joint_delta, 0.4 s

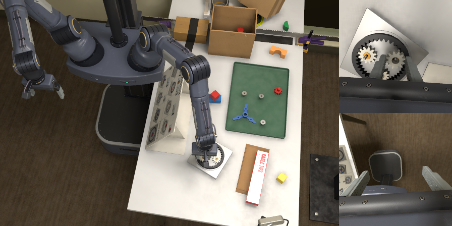R joints -14 11 5 95 -20 81 24, 409 -176 438, 0 0 -100, 0 -100 0, 110. L joints 30 54 -8 82 -18 34 -17, 459 464 53, 0 0 -100, 6 -100 0, 39. Torso joints 585. Base. Camera 1100 454 1792, -44 -9 -90, -13 99 -4

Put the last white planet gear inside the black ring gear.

L502504500498500497499462 B500500500
